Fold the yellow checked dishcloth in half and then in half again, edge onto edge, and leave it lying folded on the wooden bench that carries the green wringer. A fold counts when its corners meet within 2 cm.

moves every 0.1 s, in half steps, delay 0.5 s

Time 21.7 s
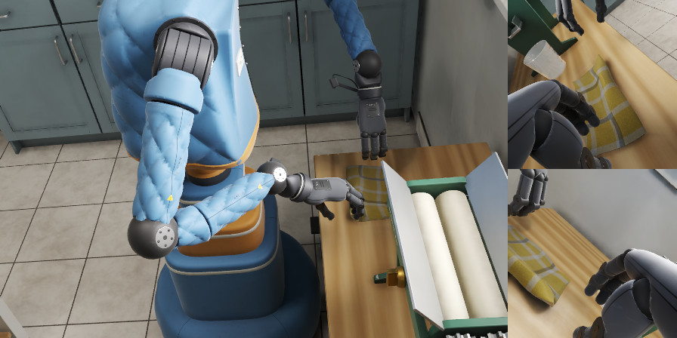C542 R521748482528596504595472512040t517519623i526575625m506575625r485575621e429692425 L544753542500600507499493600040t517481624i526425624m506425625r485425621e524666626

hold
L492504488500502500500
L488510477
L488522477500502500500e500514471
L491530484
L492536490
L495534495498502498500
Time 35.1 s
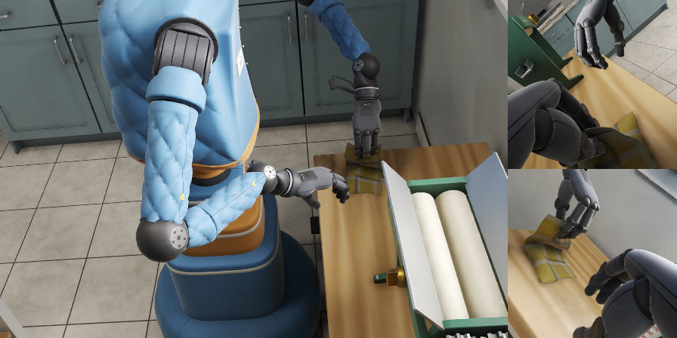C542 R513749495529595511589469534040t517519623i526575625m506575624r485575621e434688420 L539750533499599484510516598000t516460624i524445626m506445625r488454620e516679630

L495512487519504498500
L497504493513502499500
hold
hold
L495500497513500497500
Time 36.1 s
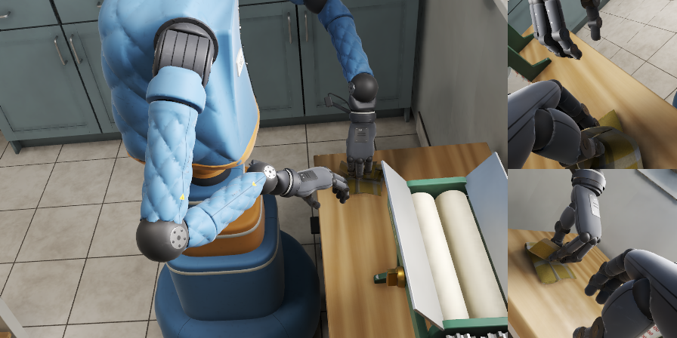C542 R513749495529595511589469534040t517519623i526575625m506575624r485575621e434688420 L535758527501599512515488598000t516460624i524445626m506445625r488454620e522675611

L495498493511500498500t502491497i500505498m500501499r499494501e489514475
L496496497494500501500t501505499i501493500m500492500r499487501
L498494500487500501500t501514499i501487499m500488499r498476502e495516523
L496494497485500501500t501517500i502484500m500487500r498483501
L497494493485500503500t500512500i501491499m500492500r499490499
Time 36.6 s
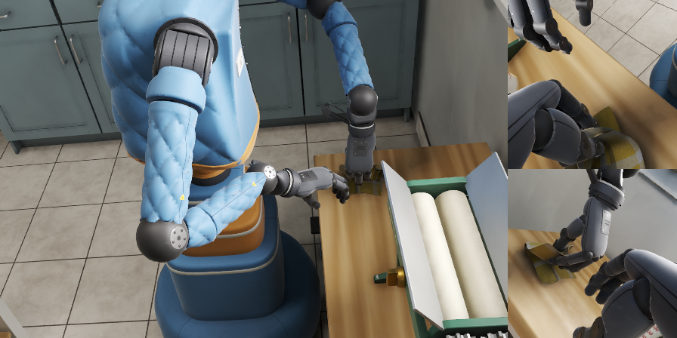C542 R513749495529595511589469534040t517519623i526575625m506575624r485575621e434688420 L534759524506591540514459590000t516460624i524445626m506445625r488454620e523671595

L498496491485500503500m500497500
L496496491485500501500
L496494489485500501500r500499500
L497492487485500503500
L496488489485500503500
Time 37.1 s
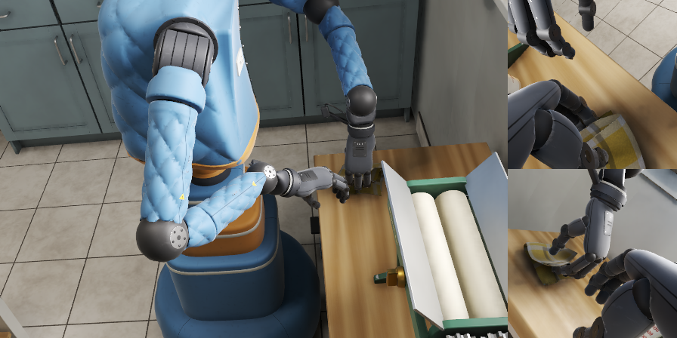C542 R513749495529595511589469534040t517519623i526575625m506575624r485575621e434688420 L534759523505594535514465593025t517473624i525431625m506432625r486432622e521675596

L504474511485500501500
L514460540487500501500
L524466568487500501500
L529480584485500503500
L530492590485500503500
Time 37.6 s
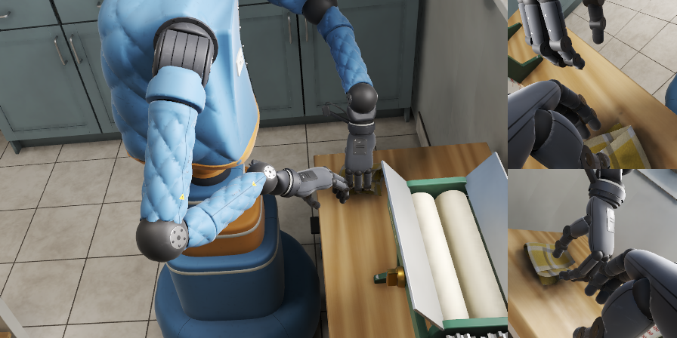C542 R513749495529595511589469534040t517519623i526575625m506575624r485575621e434688420 L533758518503598521515478597029t517476624i526431624m506431624r485431621e521677600

L529500588487500503500
L525512575489500502500
L520518559489500502500
L510512533
L502502511
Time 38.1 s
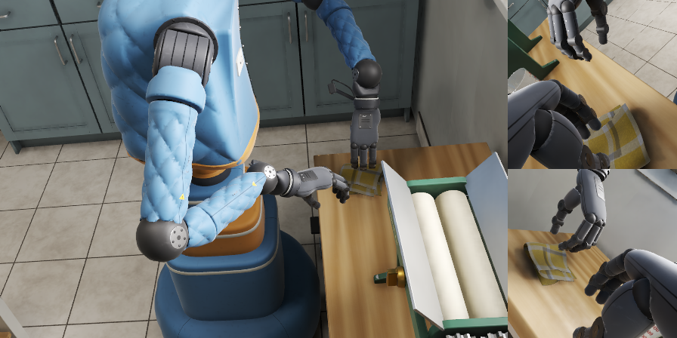C542 R513749495529595512589469534040t517519623i526575625m506575624r485575621e434688420 L539751533501600508515492599029t517476624i526431624m506431624r485431621e521676618

hold
hold
L473502504
L449508508e491498523
L443518507
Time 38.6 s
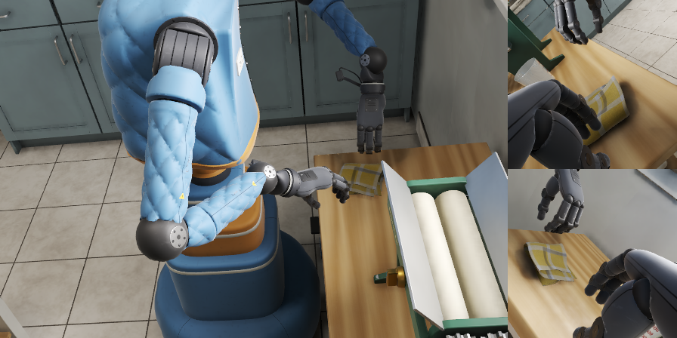C542 R513749495529595511589469534040t517519623i526575625m506575624r485575621e434688420 L544754548500600499515501599029t517476624i526431624m506431624r485431621e515678632

L455524499
L472526486
L493520476
L504514472
L506510473
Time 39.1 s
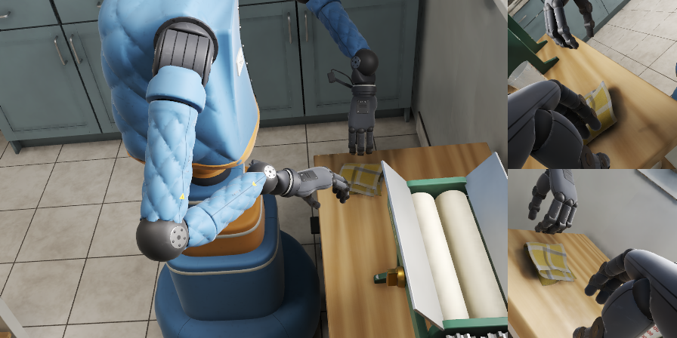C542 R513749495529595511589469534040t517519623i526575625m506575624r485575621e434688420 L537756549500600500515500599029t517476624i526431624m506431624r485431621e514678635

L505508477
L504508480
L501508488
L499506494
hold
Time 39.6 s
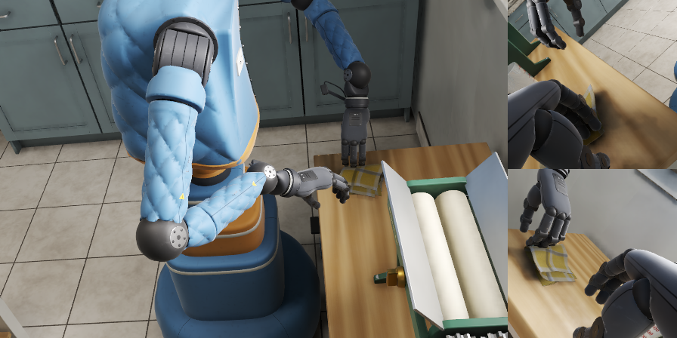C542 R513749495529595511589469534040t517519623i526575625m506575624r485575621e434688420 L534762543499600500515500599029t517476624i526431624m506431624r485431621e513682632

L500496498
L498486500
L502472502
L517456516
L535448528
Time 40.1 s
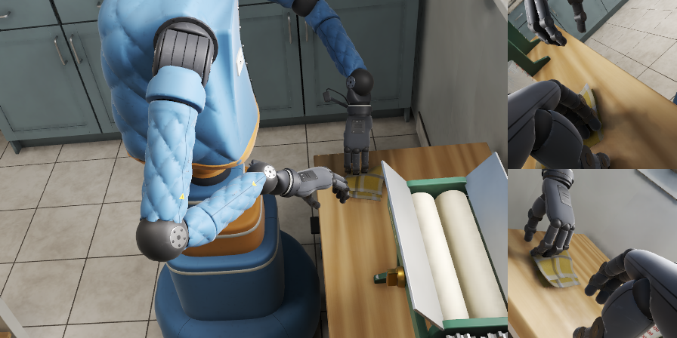C542 R513749495529595511589469534040t517519623i526575625m506575624r485575621e434688420 L535764539499600500515500599029t517476624i526431624m506431624r485431621e513684626

L549462537
L551482539e508484510
L533492525
L511496508
hold
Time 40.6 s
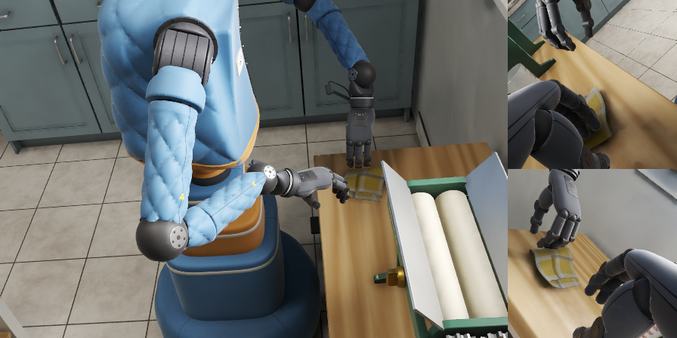C542 R513749495529595511589469534040t517519623i526575625m506575624r485575621e434688420 L537758541500600500515500599029t517476624i526431624m506431624r485431621e515682628

hold
R521506506498510510500 L485508501498500500500
R547514512496522520500 L473518502
R560522517495526523500 L471526504496500499500
R561528519495524523500 L473526502496500499500
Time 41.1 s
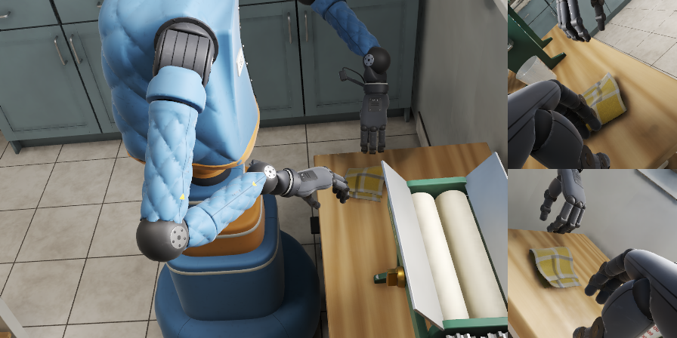C542 R513749495529595511589469534040t517519623i526575625m506575624r485575621e434688420 L546754547499600500515500599029t517476624i526431624m506431624r485431621e516678631

R559536521495524523500 L476530497496500501500
R553540519495524523500e562546564 L481530492496500501500
R539536516495524523500e555536561 L486524489496500501500
R524528513495524522500e542526554 L494512491
R511522508497516514500 L495504493
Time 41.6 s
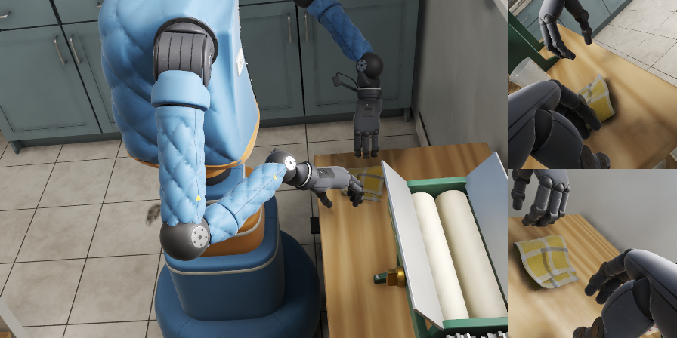C542 R523754497516598505596483521040t517519623i526575625m506575624r485575621e443696427 L541759548500600498515502599029t517476624i526431624m506431624r485431621e514680633

R503518507 Lt500499500
R501510506
R499506512
R499506516
R499506516 Lt501497500
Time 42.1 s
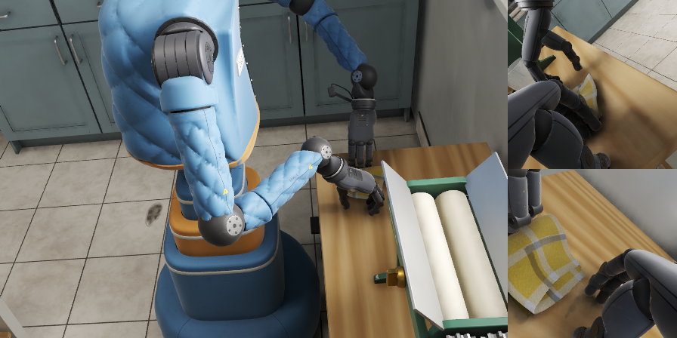C542 R534764502495600500600505499040t517519623i526575625m506575624r485575621e457708443 L538765545499600495515505599029t517476624i526431624m506431624r485431621e511685631

R499506516i500503501
R499506516i500504501 L498500502
R499506514 Lt501497499
R498506512i500505501 Lt501497499
R496506507i501506501
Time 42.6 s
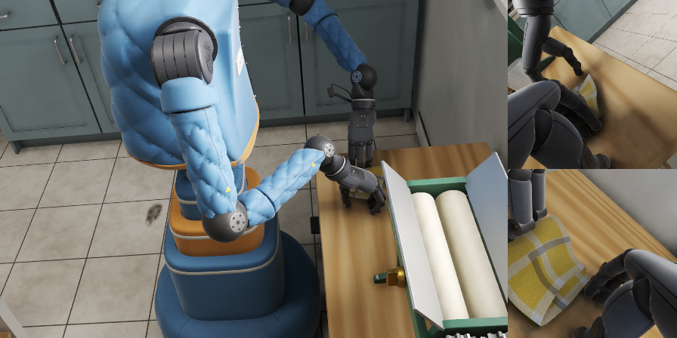C542 R535765504496600500600504498039t517519623i526573624m506575624r485575621e459709447 L538765545499600495515505599030t516477624i526431624m506431624r485431621e511685630

Ri501507501m500500501
Lt500499500
Ri501508501
Rm500501501
Lt500500501
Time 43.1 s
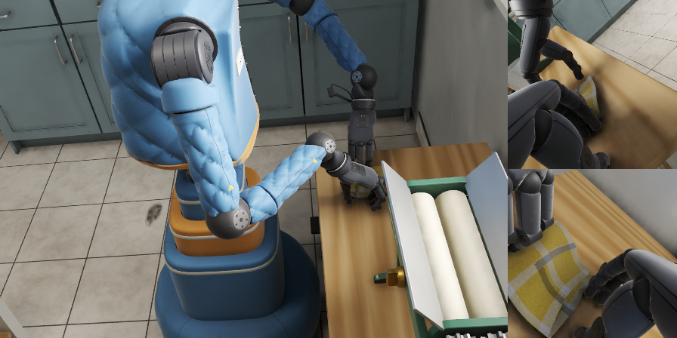C542 R536765507496600500600504498039t517519623i526572624m506575624r485575621e460710450 L538765545499600495515505599028t517475623i526431624m506431624r485431621e511685630

Ri501507501
L500494502
Rm500501500 L500484508502500498500t500501500
L509468506504502499500
L522458494506506499500t500501500
Rm500501500 L533460478506506499500
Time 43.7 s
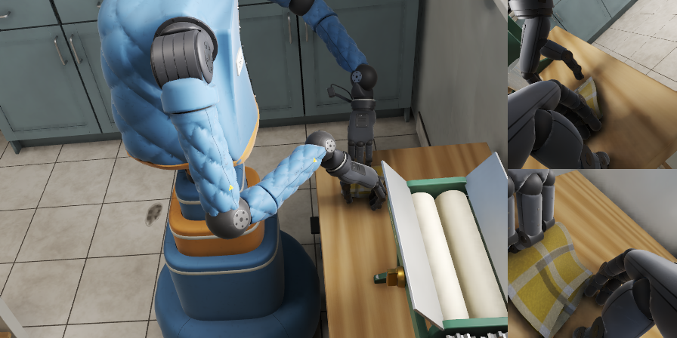C542 R536765507496600500600504498040t517519623i526575625m506575625r485575621e460711450 L538765545499600495515505599027t517474623i526431624m506431624r485431621e511685630

L536474463
L532492456
L521510459
Ri501507501 L512518474500500498500
R495508503 L505518495e502504482
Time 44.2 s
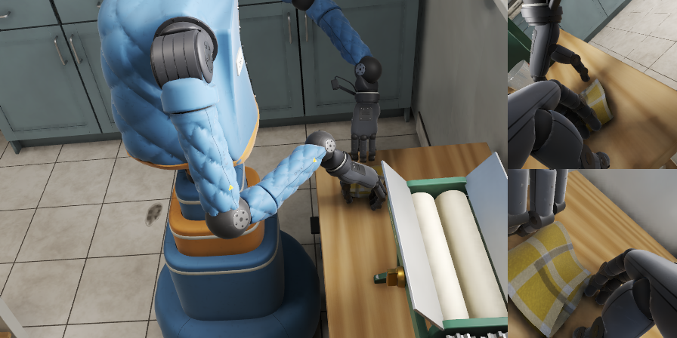C542 R536765507496600500600504498040t517519623i526575625m506575625r485575621e460711450 L541758545500600499518501598028t517475624i526431624m506431624r485431621e514682631

L502512511
R495508505500498502500 L502510519
R492508507 L500510520
R492508507 L500510518i500501501
R491508506 L501508515
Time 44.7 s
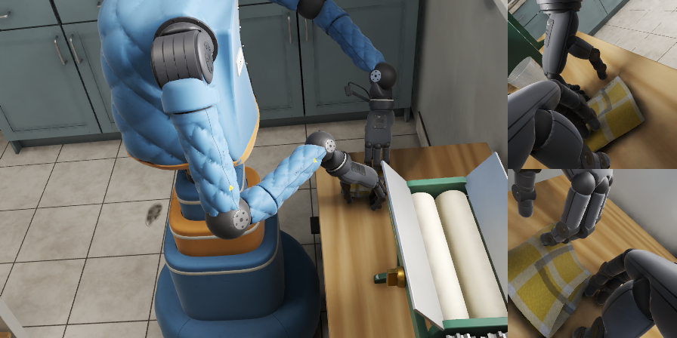C542 R536765507496600500600504498040t517519623i526575625m506575625r485575621e460711450 L548760536500600500519500598028t517475624i526431624m506431624r485431621e517682618

R491508506m500499500 L500506510
R491504504 L499504506
R493500503i500504500
R494490499i500502500 Li500500499
R495476493i500500501
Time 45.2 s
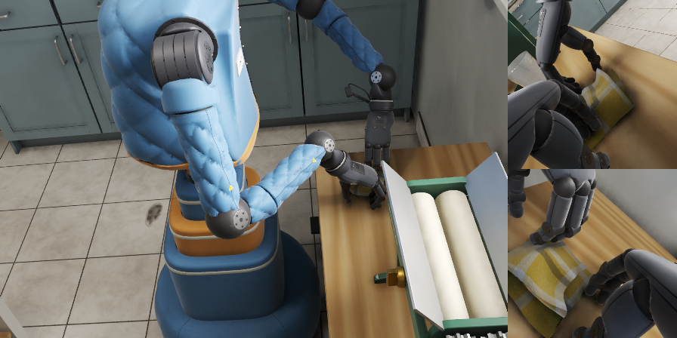C542 R536765508496600500600504498041t517519623i526576625m506576625r485575621e460711450 L548763540500600500519500598028t517475624i526431625m506431624r485431621e516683620

R489464483501496496500i500496500 L498492502
R478460479502486488500i500495499 L498482502
R465460474502480482500 L497468504
R451462469502478480500 L496458511
R441468469504476480500i500499500 L495458522
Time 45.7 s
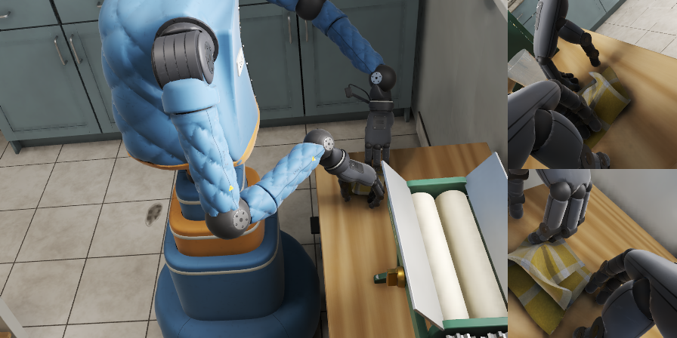C542 R535764508495600500600505499043t517519623i527581625m506575625r485575621e460711450 L549764541500600500519500598028t517475624i525432625m506431624r485431621e516684620

R437474470504476480500e446442425 L494466529
R439478471505478478500e448438434 L493476525
R444484476505478478500
R459490483503482484500
R479496494502490492500
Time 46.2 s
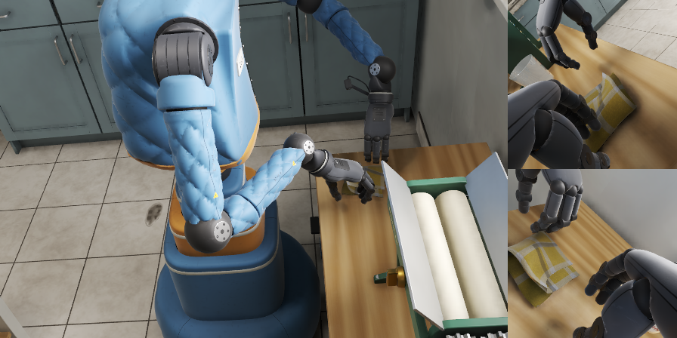C542 R527754501509600502599491514040t517519623i526575625m506575625r485575621e451705437 L548757543500600500519500598028t517475624i525431624m506431624r485431621e517681624

L500498502
hold
hold
R516496532496510511500
R533496566494516521500
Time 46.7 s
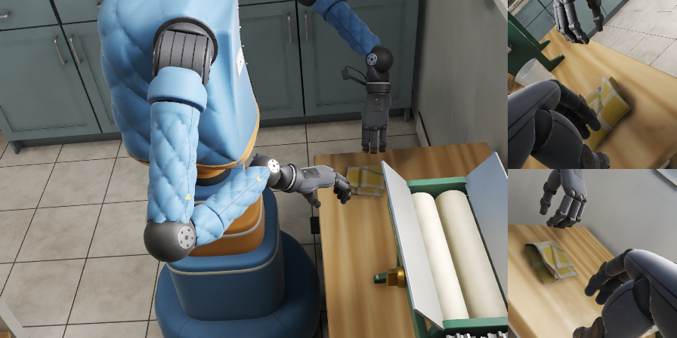C542 R514749495524597509591474531040t517518623i526575625m506575625r485575621e438689421 L547753547500600500519500598028t517475624i526431624m506431624r485431621e516678630

R543498589495518525500
R542504591495518525500e575582612
R537514579495518525500
R528524559493516523500
R511528533497510514500
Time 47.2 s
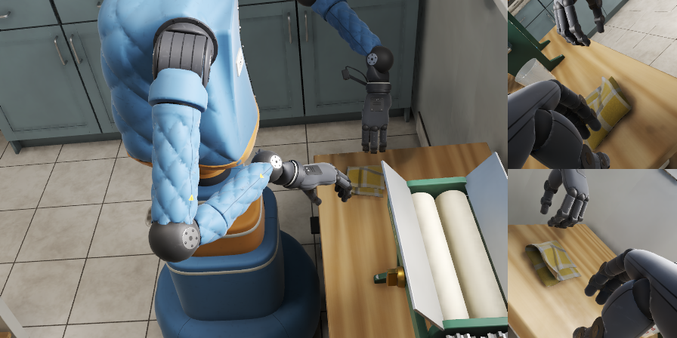C542 R516749500520598506594479528040t517518623i526575625m506575625r485575621e439692423 L547753547500600500519500598028t517475624i525431624m506431624r485431621e516678630

R498526512499502504500
R490522500
R488516499
R488516499
R485516501
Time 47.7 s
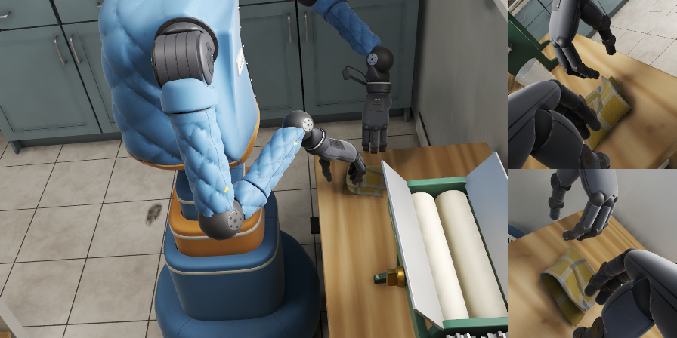C542 R525754519497600500599503513040t517518623i526575625m506575625r485575621e456711450 L548753547500600500519500598028t517475624i526431624m506431624r485431621e516678630

R487516501
R489514502
R492512500
R492512500
hold
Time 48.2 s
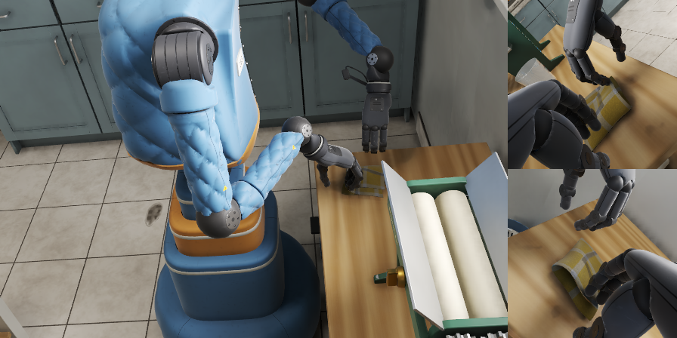C542 R523760520497600499599503513040t517518623i526575625m506575625r485575621e454712453 L548753547500600500519500598028t517475624i526431624m506431624r485431621e516678630

R498498500
R500486500
R498470498500500498500
R492450478502492490500
R485440454504486480500e482464423
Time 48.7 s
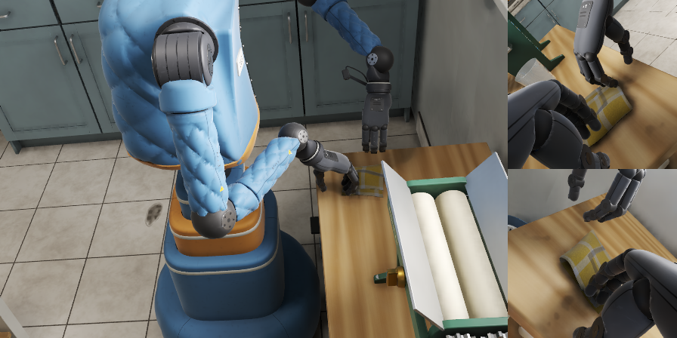C542 R520764520497600499599503513040t517518623i526575625m506575625r485575621e452713453 L548753547500600500519500598028t517475624i526431624m506431624r485431621e516678630

R477448426505482475500e466440391
R470464408507482475500e454418380
R470478410507482475500e451408392
R473488425505482477500e456416419
R482496457503488484500e475450456
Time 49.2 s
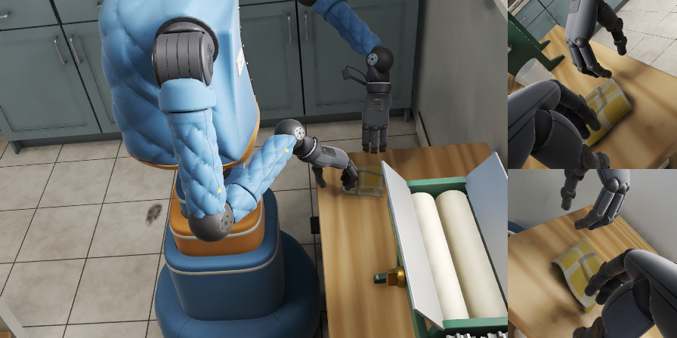C542 R520756517502600500599498517040t517518623i526575625m506575625r485575621e451711449 L548753547500600500519500598028t517475624i525431624m506431624r485431621e516678630

hold
hold
hold
hold
hold
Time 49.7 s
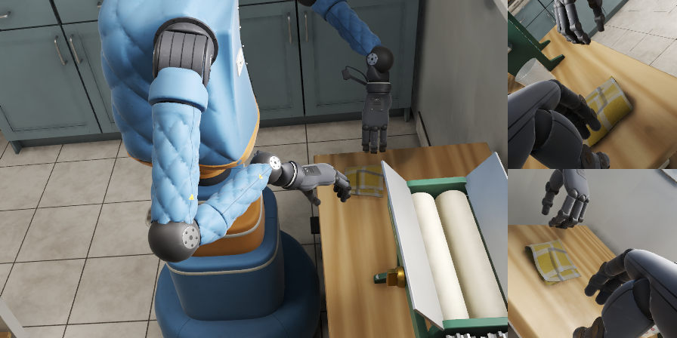C542 R514749496524597508592475532040t517518623i526575625m506575625r485575621e439691421 L548753547500600500519500598028t517475624i526431624m506431624r485431621e516678630

hold
R496498499
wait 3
R528500520497490504500t500505500i500495500m500495500r500495500
R558502543494480507500
R578504555494474509500i500495500m500495500r500495500
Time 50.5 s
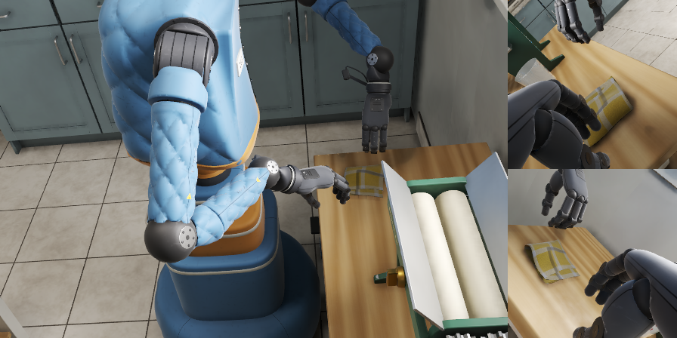C542 R513749495525597509591474532040t517518623i526575625m506575625r485575621e438689420 L548753547500600500519500598028t517475624i525431624m506431624r485431621e517678630

R582506558494470511500t500504500i500497500m500497500r500496500
R582510558496470511500m500499500
R578518555496470509500t501510498i500494499m500497499r500499500
R566528547496474507500t500501500i500499500m500499500
R548534535496478507500
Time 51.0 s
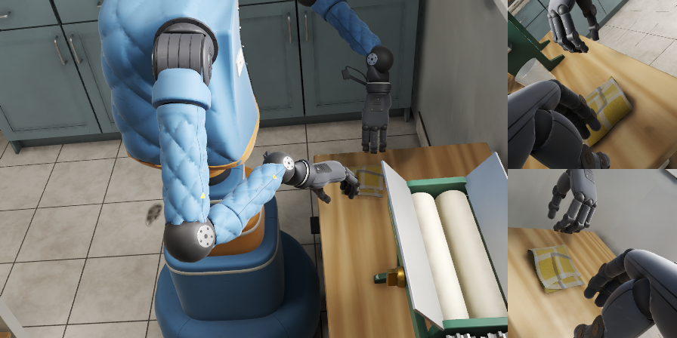C542 R522750501520598508588478541031t517522623i526570625m506570625r485571621e446692422 L548753547500600500519500598028t517475624i526431624m506431624r485431621e516678630

R523536517497488504500
R505532503
R496524499e503502507
R498516502e505500505
R500510500500500500500e503502505
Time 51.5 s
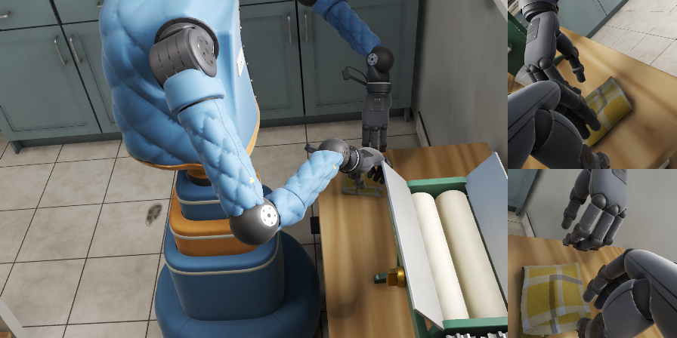C542 R542757515509599507576488564022t517528623i525566624m506567624r486568621e475695432 L548753547500600500519500598028t517475624i526431624m506431624r485431621e516678630

R498506500t500502500i500498500m500498500r500498500
R496500497t500505499i500497499r501494500
R493500496500500498500t501514497i499493498m500496499
R493502496503500496500t502523493i499488497m500493498r500495500
R495500497t503526490i499485495m500492497
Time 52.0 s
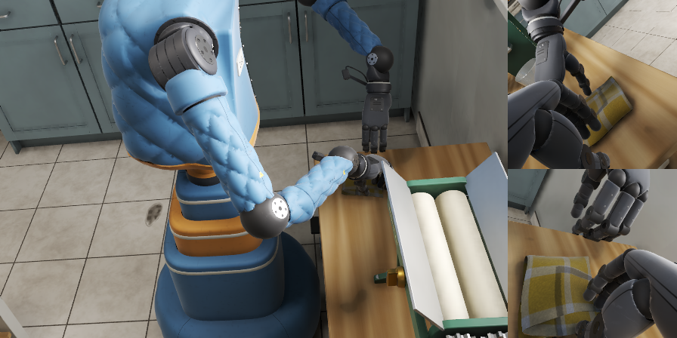C542 R544764516508599507574489567025t517526623i525567625m506568625r486568621e480696436 L548753547500600500519500598028t517475624i526431624m506431624r485431621e516678630

R495498497502500498500t503520491i499487496m500492497r500497500
R495498497503500496500t502510496r500496500
Rt502505498i499493498m500498500
Rt499483506i500505502m500505503r500502500
R498496500i501506503
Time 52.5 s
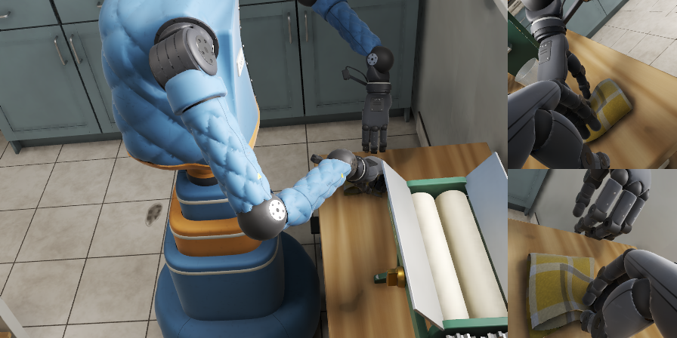C542 R543765516509599508573488567000t518543619i525558622m506562623r486562621e479696435 L548753547500600500519500598028t517475624i525431624m506431624r485431621e516678630

Ri501507503m500504502
R498498502t500493502
Ri500503501
R498498500t500496502i500502500
R498498500t500496502
